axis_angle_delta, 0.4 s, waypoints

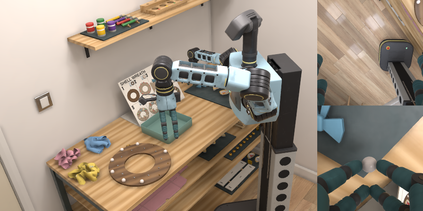R 209 -737 79, 13 -3 -99, 18 98 0, 15, tips 19 -17 131, 19 15 131, -19 6 131, -19 -8 131. L 451 355 525, 0 0 -100, 0 -100 0, 112, tips 19 66 131, 19 -66 131, -19 -66 131, -19 66 131. Base. Camera 505 1379 1242, -2 -85 -53, -99 9 -10

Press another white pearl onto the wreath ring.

right position: 6.0 14.4 2.9; rotation: 0.01 0.05 1.00 3.4; gripper: 0.0; thumb: 0.0 0.2 -0.1; index: 0.0 -0.3 -0.1; middle: 0.0 -0.2 -0.1; ring: 0.0 0.2 0.0
left position: 0.0 0.1 0.0; rotation: -1.00 0.00 -0.04 0.1
base: 0.0 0.0 0.0
